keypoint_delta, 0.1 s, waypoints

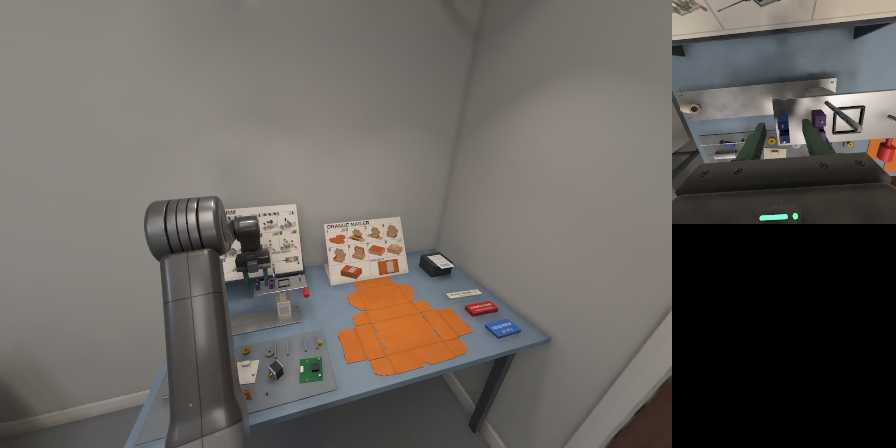R -287 528 665, 0 100 -1, 97 0 25, 51. Camera 707, 0 40 92, 100 0 0

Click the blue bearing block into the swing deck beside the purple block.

R500489499501500500501500501
